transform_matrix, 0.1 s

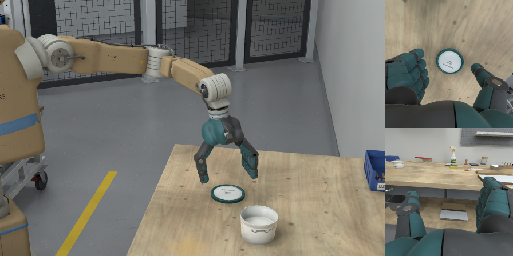R 636 -271 74, 65 75 -7, 76 -66 2, 156, tips 0 -96 181, 43 93 184, 14 93 184, -14 93 184, -43 93 184. L 420 606 95, 12 11 -99, -40 -90 -15, 117, tips 0 72 181, 43 -70 184, 14 -70 184, -14 -70 184, -43 -70 184. Camera 1555 -369 868, -74 55 -39, 59 81 1
right matrix: 0.034 0.755 0.655 0.636 0.068 -0.655 0.752 -0.271 0.997 0.019 -0.073 0.074; gripper: 0.156; thumb: 0.000 -0.096 0.181; index: 0.043 0.093 0.184; middle: 0.014 0.093 0.184; ring: -0.014 0.093 0.184; little: -0.043 0.093 0.184
left matrix: 0.907 -0.403 0.121 0.420 -0.416 -0.903 0.107 0.606 0.066 -0.147 -0.987 0.095; gripper: 0.117; thumb: 0.000 0.072 0.181; index: 0.043 -0.070 0.184; middle: 0.014 -0.070 0.184; ring: -0.014 -0.070 0.184; little: -0.043 -0.070 0.184

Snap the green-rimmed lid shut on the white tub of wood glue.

right matrix: 0.032 0.755 0.655 0.636 0.066 -0.656 0.752 -0.271 0.997 0.019 -0.071 0.074
left matrix: 0.903 -0.426 0.060 0.406 -0.430 -0.900 0.070 0.619 0.024 -0.089 -0.996 0.070; gripper: 0.118; thumb: 0.000 0.074 0.180; index: 0.043 -0.071 0.184; middle: 0.014 -0.071 0.184; ring: -0.014 -0.071 0.184; little: -0.043 -0.071 0.184
